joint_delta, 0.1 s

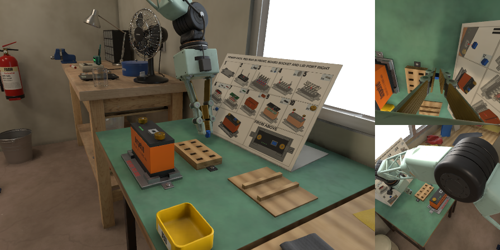R joints 0 63 65 -23 54 104, 1032 -108 50, 1 -32 -95, 100 0 1, 13. Torso joints 155. Camera 620 -736 325, 46 82 -34, 88 -48 2

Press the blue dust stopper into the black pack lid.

R522472506577510427494
